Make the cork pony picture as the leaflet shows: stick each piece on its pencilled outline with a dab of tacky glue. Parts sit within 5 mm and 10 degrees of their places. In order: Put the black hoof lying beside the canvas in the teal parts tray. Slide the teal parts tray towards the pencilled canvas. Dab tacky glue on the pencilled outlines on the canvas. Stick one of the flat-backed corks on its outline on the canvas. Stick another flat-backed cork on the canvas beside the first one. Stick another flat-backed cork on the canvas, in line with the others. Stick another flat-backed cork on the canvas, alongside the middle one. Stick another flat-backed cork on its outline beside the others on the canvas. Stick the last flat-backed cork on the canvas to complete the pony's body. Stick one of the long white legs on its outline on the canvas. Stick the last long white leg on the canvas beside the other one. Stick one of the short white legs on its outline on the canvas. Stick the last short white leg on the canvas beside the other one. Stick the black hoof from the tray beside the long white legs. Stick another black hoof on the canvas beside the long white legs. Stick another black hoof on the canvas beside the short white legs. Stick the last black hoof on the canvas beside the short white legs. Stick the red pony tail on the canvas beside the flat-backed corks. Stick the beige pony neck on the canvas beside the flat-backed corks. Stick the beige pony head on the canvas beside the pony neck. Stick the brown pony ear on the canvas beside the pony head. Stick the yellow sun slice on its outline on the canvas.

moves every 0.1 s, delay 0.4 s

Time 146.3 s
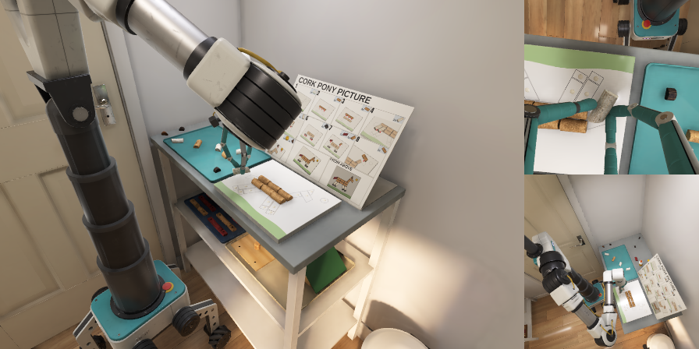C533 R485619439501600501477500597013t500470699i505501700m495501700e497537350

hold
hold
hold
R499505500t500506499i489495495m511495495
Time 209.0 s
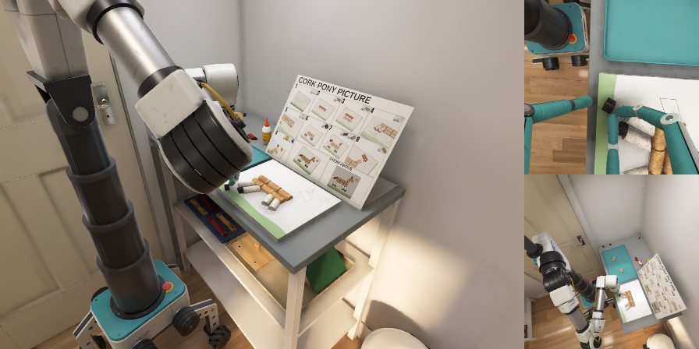C533 R474623427500600499598500520024t500463699i507508701m496505700e480548337

R506508502e504495499
R509503503e507493499
R511501503
R511500503
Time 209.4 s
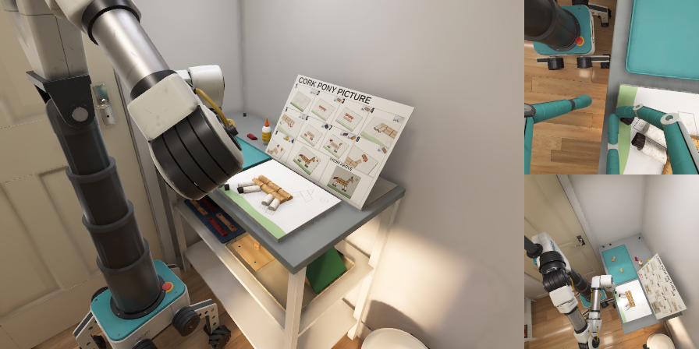C533 R466624426500600499597500525024t500462700i507508701m496505700e477549336

R511499503
R511499503
R511499504i500501501
R510499503
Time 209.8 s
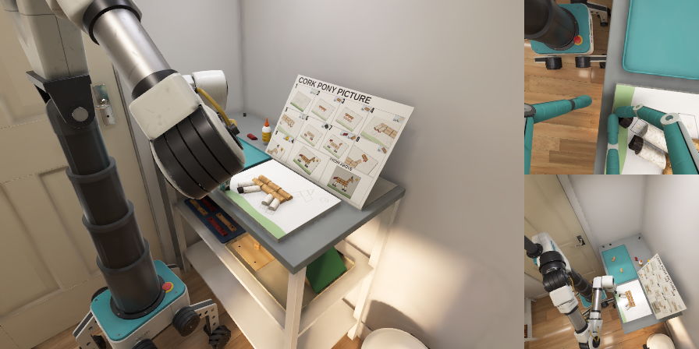C533 R469627426500600499597500525024t500462700i507508701m496505700e478549337

R507499502i500501501
R505500501i500502501
R503500501
Ri501503501
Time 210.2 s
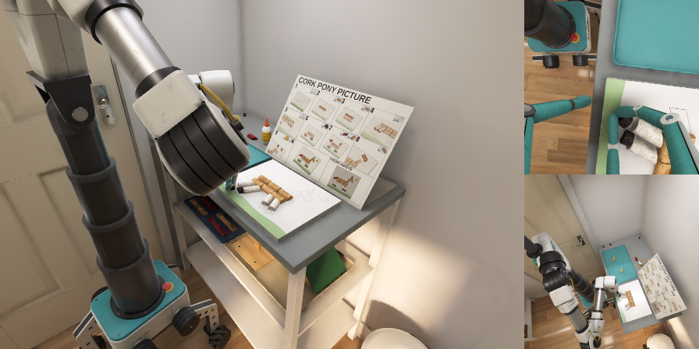C533 R473627427500600499597500525024t500462700i507508701m496505700e480548338

Ri501503501
R497500500
R494499500
R489493500
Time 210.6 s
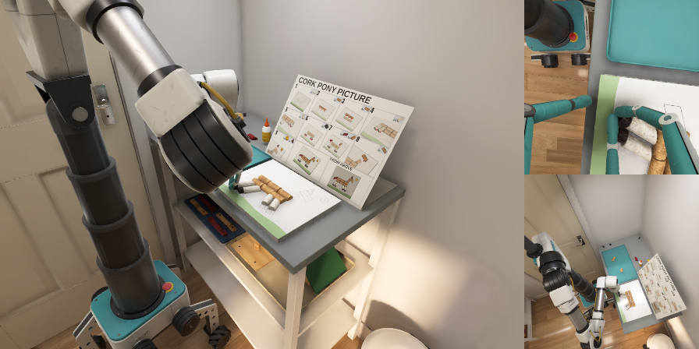C533 R475627428500600499597500525023t500462700i507507702m496504700e480547338

R486487502
R483484506
R482485509
R486490508
